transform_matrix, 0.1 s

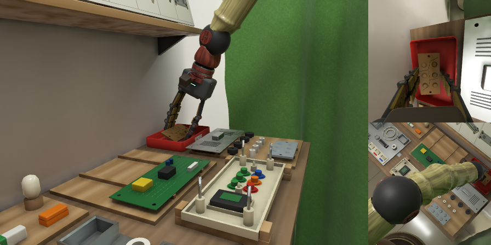R 588 -517 860, 33 -26 -91, -72 56 -42, 55. Camera 705 248 1056, -16 -96 -22, -98 18 -3
matrix: -0.616 -0.715 0.329 0.588 -0.787 0.561 -0.255 -0.517 -0.002 -0.416 -0.909 0.860; gripper: 0.055

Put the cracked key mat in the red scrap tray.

matrix: -0.616 -0.715 0.330 0.590 -0.787 0.561 -0.255 -0.519 -0.002 -0.417 -0.909 0.854; gripper: 0.052
